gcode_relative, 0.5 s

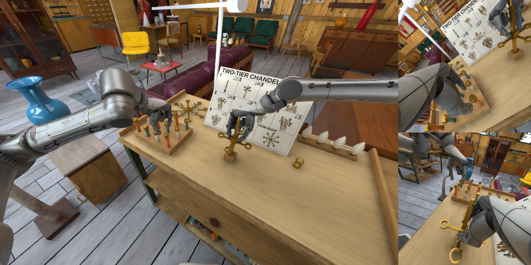R 550 -113 939, -34 21 -92, 53 85 -1, 12, tips 15 30 134, 16 69 136, 7 48 68, -11 47 60. L 577 158 954, 0 0 -100, -86 50 0, 21, tips 14 -24 134, 16 -76 135, 7 -47 80, -10 -43 71. Base. Camera 139 4 1334, 74 3 -67, 4 -100 0

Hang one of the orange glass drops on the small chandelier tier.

T1 G91 G1 X0.0 Y0.0 Z0.0 A0.0 B0.0 C0.0 S22.9
T1 M100 (thumb) -1.5 -5.0 0.0
T1 M100 (index) 0.0 8.2 0.2
T1 M100 (middle) 0.1 -1.8 10.8
T1 M100 (ring) 0.1 -3.6 10.1
T2 G91 G1 X-0.2 Y0.1 Z-1.7 A0.0 B0.0 C0.0 S21.3
